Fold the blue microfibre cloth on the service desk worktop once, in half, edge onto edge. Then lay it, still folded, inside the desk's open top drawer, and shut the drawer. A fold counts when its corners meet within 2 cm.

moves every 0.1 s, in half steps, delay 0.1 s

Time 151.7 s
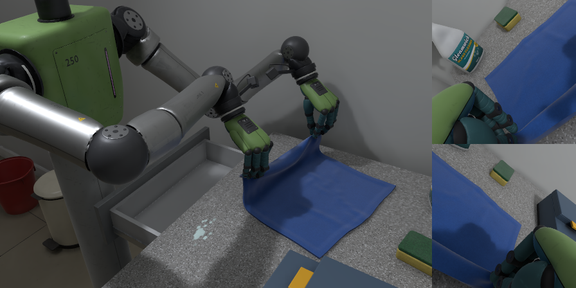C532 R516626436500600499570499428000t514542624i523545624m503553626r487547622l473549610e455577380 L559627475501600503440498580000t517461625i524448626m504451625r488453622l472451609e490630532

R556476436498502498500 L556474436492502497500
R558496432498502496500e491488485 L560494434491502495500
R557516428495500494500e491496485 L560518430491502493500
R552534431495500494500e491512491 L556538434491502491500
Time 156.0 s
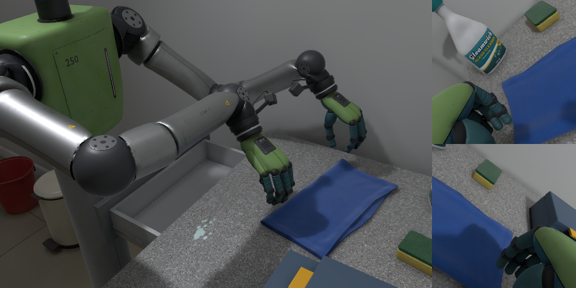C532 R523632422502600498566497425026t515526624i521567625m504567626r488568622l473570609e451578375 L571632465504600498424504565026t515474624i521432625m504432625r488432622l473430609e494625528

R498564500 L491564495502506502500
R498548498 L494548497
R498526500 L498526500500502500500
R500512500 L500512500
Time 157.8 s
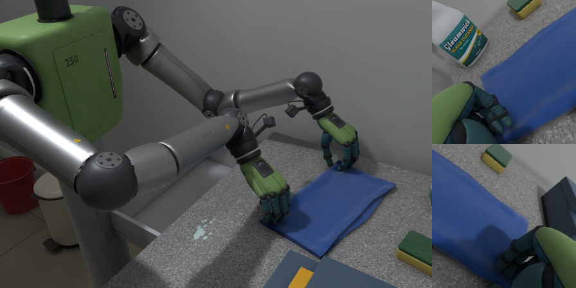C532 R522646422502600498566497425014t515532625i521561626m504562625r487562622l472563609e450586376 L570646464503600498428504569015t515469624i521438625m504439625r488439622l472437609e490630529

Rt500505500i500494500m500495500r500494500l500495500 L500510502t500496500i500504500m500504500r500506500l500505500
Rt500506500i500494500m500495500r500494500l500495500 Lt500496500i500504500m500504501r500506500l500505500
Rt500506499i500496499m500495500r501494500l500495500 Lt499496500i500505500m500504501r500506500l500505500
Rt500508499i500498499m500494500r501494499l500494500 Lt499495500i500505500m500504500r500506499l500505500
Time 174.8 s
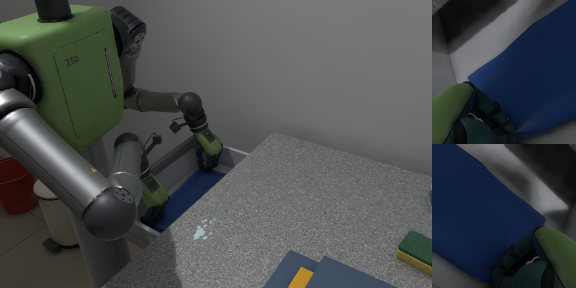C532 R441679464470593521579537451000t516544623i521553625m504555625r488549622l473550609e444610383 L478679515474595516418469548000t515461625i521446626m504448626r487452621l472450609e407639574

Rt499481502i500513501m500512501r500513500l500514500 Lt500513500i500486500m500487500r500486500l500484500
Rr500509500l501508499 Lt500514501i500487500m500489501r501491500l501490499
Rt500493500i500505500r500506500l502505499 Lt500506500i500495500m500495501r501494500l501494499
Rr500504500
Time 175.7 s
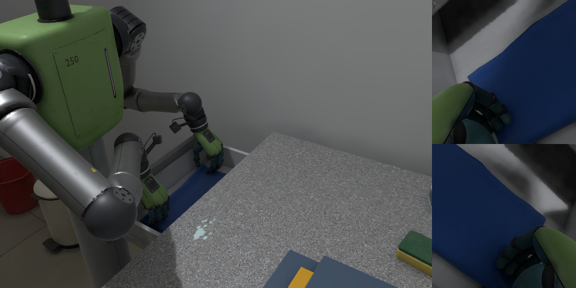C532 R441679464470593521579537451026t515526624i521567625m504567625r488568621l473570609e444610383 L478679515474595516418469548026t515474624i521432625m504432626r488432622l472430609e407639574

R500452498 L498456502470510505500
R502440496498502498500 L498444502465512507500e497478530
R503436492496502498500 L498444500465512507500
R505434485e518462494 L494444501467514507500
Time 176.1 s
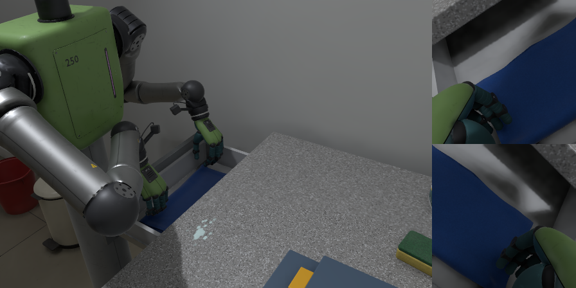C532 R442669463471594519579535449026t515526624i521567625m504567625r488568621l473570609e446607383 L477670515471596498422478559026t515474624i521432625m504432626r488432622l472430609e406635579

R506432481496500500500 L492442505467514509500
R511436471494498501500 L488442505467514509500
R514438458494498501500e507432467 L479444508467516507500
R521440444494498501500e499408452 L455452516468520503500e452476505
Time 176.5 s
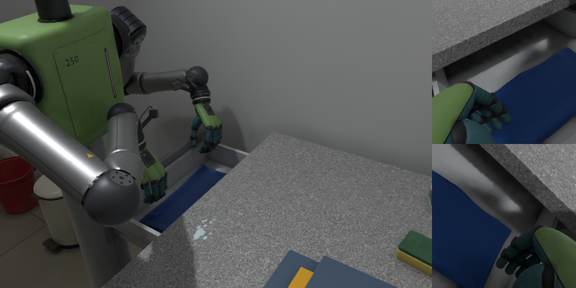C532 R444655458472595516579532449026t515526624i521567625m504567625r488568621l473570609e448598380 L475657515464591478431490571026t515474624i521432625m504432626r488432622l472430609e406630584

R526444431494498501500e480414440 L434464522470522497500
R525450429494498501500e464432435 L418478528473520491500
R525452429492498503500 L415490532477520486500e384456461
R524458439492498503500 L419508536484520483500e399460453
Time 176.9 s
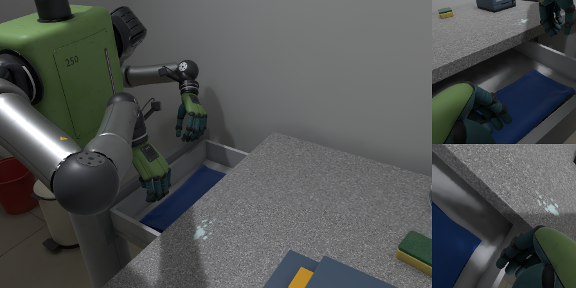C532 R449643443471595511580530448026t515526624i521567625m504567625r488568621l473570609e445581368 L460650520464587465443509581026t515474624i521432625m504432626r488432622l472430609e390623583

R520468456494498501500 L435524536492520483500e427462467
R514482475494498501500 L457542536504522482500e458472484
R507492489 L473554535512524479500
R504498498 L489552529516524478500
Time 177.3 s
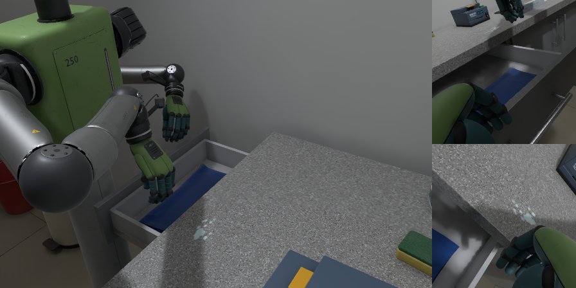C532 R453637435470595506581529448026t515526624i521567625m504567625r488568621l473570609e439572360 L448656528472590468458518589026t515474624i521432625m504432626r488432622l472430609e373615576

L496544524518520478500
R500500500 L504532516514512481500
L511524509508504483500
L520516502501494488500
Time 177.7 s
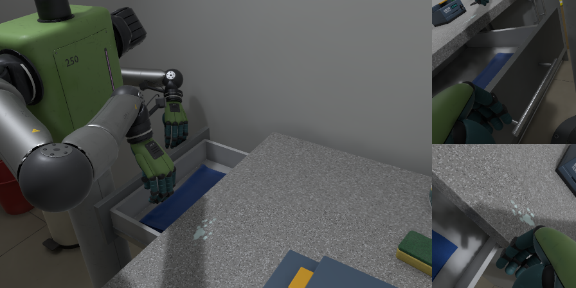C532 R453637435470595506581529448026t515526624i521567625m504567625r488568621l473570609e439572360 L448665533483597481472514595026t515474624i521432625m504432626r488432622l473431609e371614575

L526510498497486492500l499499501
L531508493495484494500l497498501
L535508491493484495500
L539508490493484495500l497498500
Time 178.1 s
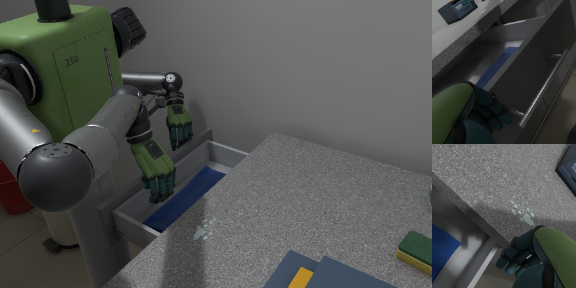C532 R453637435470595506581528448026t515526624i521567625m504567625r488568621l473570609e439572360 L454668532491597478465518592026t515474624i521432625m504432626r488432622l474431609e370616571

L541510488495484494500l497498500
L543510486495484494500r499499500
L547512483495484494500e515536472
L550512481495484494500l500501500e520536474
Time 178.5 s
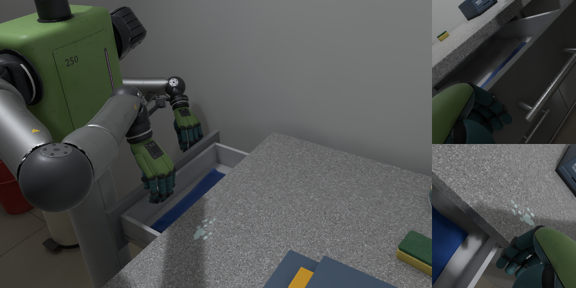C532 R453637435470595506581528448026t515526624i521567625m504567625r488568621l473570609e439572360 L462670530499596473456523587026t515474624i521432625m504432626r488433622l471429609e373622568

L552514479495482492500l501501500e521526492
L554514477493484493500r498499499e526512516
L556514473491484493500e531506529
L557514470489486491500r499498500e533506531
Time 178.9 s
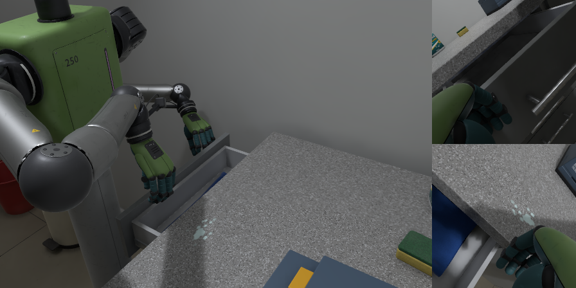C532 R453637435470595506581528448026t515526624i521567625m504567625r488568621l473570609e439572360 L474673525508595469448530580026t515474624i521432625m504432626r487434621l472430609e377627566

L557514468487486487500r499497501e535510525
L555514467485488485500e533518507
L559514462483488486500r499497500e536526499
L562514458482490484500r500497500e539532490
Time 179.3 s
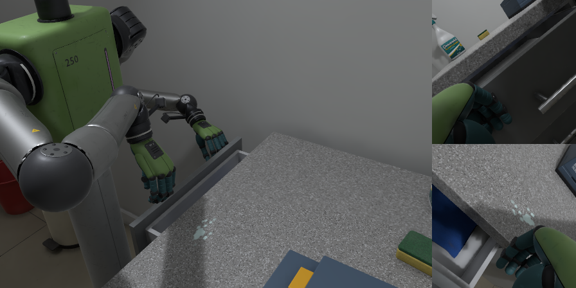C532 R453637435470595506581528448026t515526624i521567625m504567625r488568621l473570609e439572360 L486676517520590461444544570026t515474624i521432625m504432626r487433621l472430609e384629570

L564514456482490482500e541534484
L564516454480488482500e542538474
L564516454480490484500r499496501e543538470
L562516456482490484500e545538468
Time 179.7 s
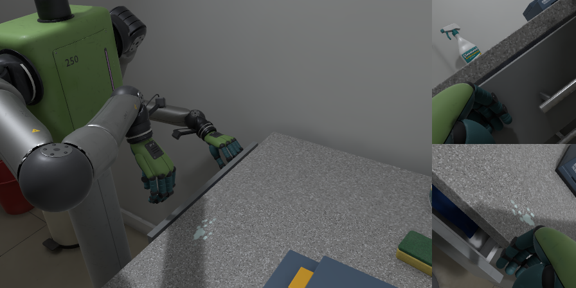C532 R453637435470595506581528448026t515526624i521567625m504567625r488568621l473570609e439572360 L500678507535579451446560558026t515474624i521432625m504433625r487432621l472430609e392637567

L560516458484490481500e540536460
L553516463484490481500r500498501e531536445
L543514468484490481500e522532436
L534510475482488480500m499499500e514526432
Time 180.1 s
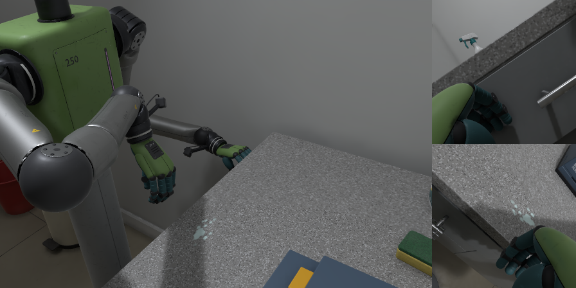C532 R453637435470595506581528448026t515526624i521567625m504567625r488568621l473570609e439572360 L513681499549567444451574546026t515474624i521432625m504433625r487430622l472430609e401645558

L524508482484490481500r500500501
L513504491491494489500
hold
Lm500499500r500500499
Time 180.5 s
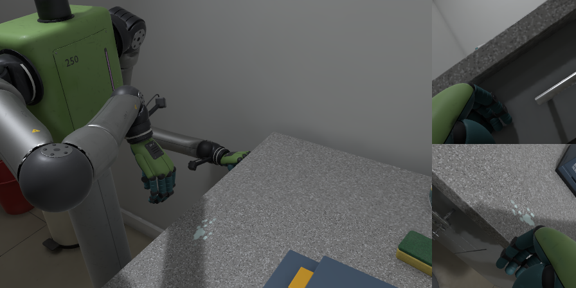C532 R453637435470595506581528448026t515526624i521567625m504567625r488568621l473570609e439572360 L518682495560555442458583535026t515474624i521432625m504433625r487431623l472430609e403649544

hold
L500500498r500500499
L504500496r500501500
L507500493e509500509
L509502493e511500513
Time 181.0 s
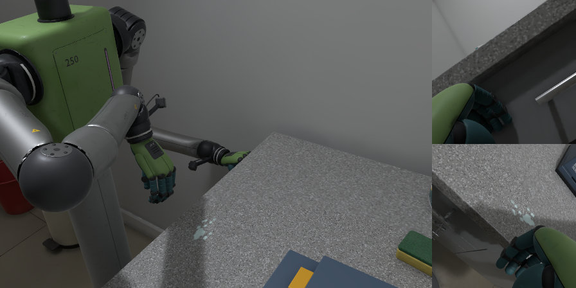C532 R453637435470595506581529448026t515526624i521567625m504567625r488568621l473570609e439572360 L518682495560555442458583535026t515474624i521432625m504434625r487431622l472430609e403650544

L509502493m501497501e513500513
L509500493e511502511
L509500493m501500500
L509500493m500501500
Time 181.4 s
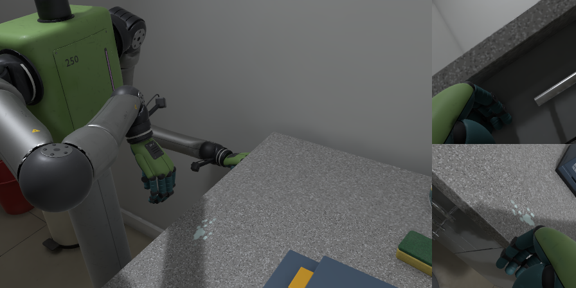C532 R453637435470595506581529448026t515526624i521567625m504567625r488568621l473570609e439572360 L520682493560555442458583536027t515474624i521432625m504431626r487432622l472430609e406650547

L509500493
L510500495
L511502493
L500500500
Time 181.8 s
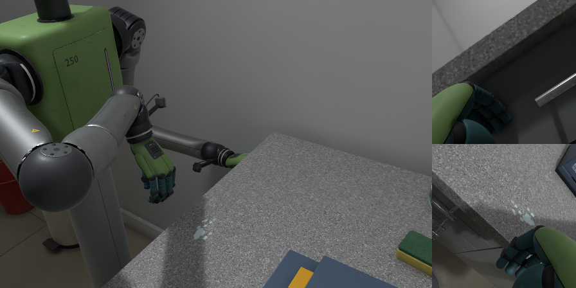C532 R453637435470595506581528448026t515526624i521567625m504567625r488568621l473570609e439572360 L522682492560555442458584535025t515474624i521432625m505435625r487433621l472430609e407650546

Lm499496501
L502502500m499497501
hold
L502502500m499497501
hold
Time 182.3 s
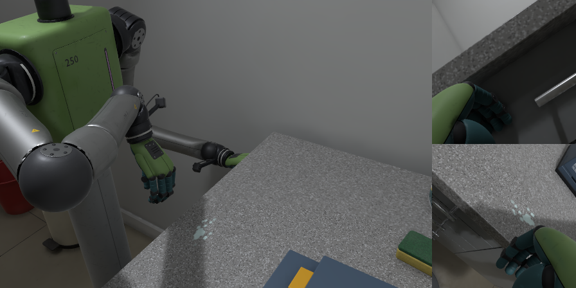C532 R453637435470595506581529448026t515526624i521567625m504567625r488568621l473570609e439572360 L521682492560555442458583536026t515474624i521433625m504434625r487432622l472430609e407650546

L500502502
L485502511
L464500526m500497501
L445500537m501500500
L440500542m501501499e446476519
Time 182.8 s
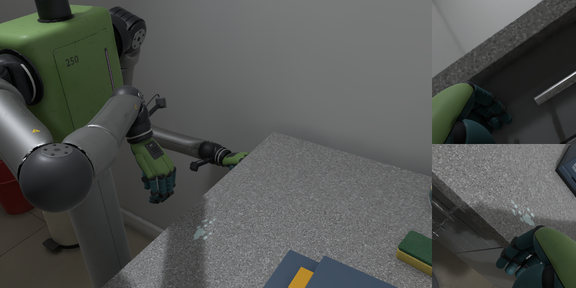C532 R453637435470595506581529448026t515526624i521567625m504567625r488568621l473570609e439572360 L518682495560555442458583536027t515474624i521433625m503431626r487432622l472430609e403649547

L446500539m500502499
L458500528
L477500516
L493500507
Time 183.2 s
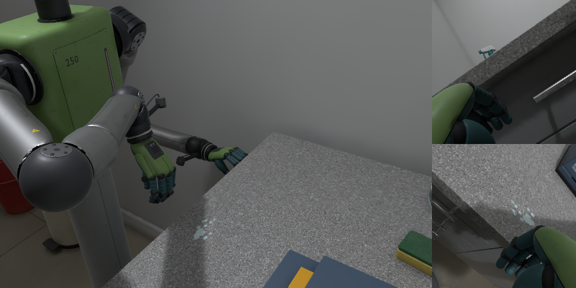C532 R453637435470595506581529448026t515526624i521567625m504567625r488568621l473570609e439572360 L506682503560556442457583536026t515474624i521433625m504432625r487432622l472430609e393645549

hold
hold
hold
hold
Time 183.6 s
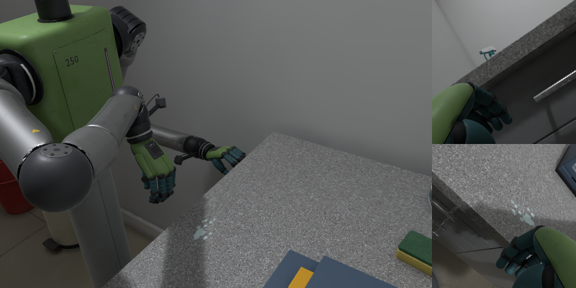C532 R453637435470595506581529448026t515526624i521567625m504567625r488568621l473570609e439572360 L505682504560555442457583536026t515474624i521433625m504433625r487432622l472430609e392644550

hold
hold
hold
hold
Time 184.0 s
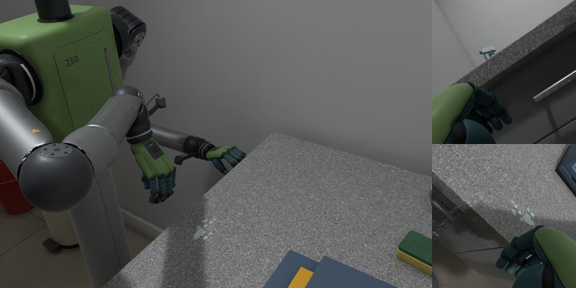C532 R453637435470595506581529448026t515526624i521567625m504567625r488568621l473570609e439572360 L505682504560555442457583536026t515474624i521433625m504433625r487432622l472430609e392644550

done
